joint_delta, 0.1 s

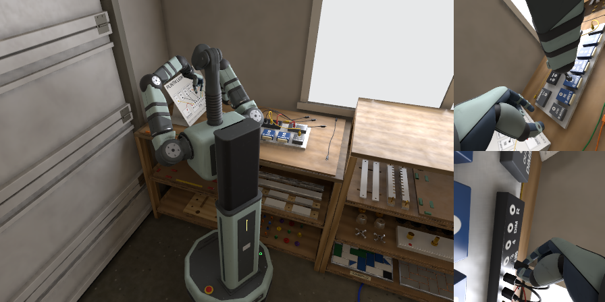R joints 135 -1 -20 127 36 12 13, 361 -494 100, -41 -56 -72, 79 -61 2, 2, tips 14 29 104, 13 49 105, 6 38 54, -8 36 47. L joints 139 -4 70 70 34 -43 -55, 456 -167 328, 0 0 -100, -30 95 0, 13, tips 13 -21 104, 13 -57 105, 5 -37 62, -9 -34 55. Torso joints 665. Base. Camera -857 584 996, 66 -47 -58, -59 -81 -3

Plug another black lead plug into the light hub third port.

R497503498495499501498499t501507498i501493498m500500500r500499501 L500500500500500500500501t500501500i500500500m500500500r500500500 B500500500
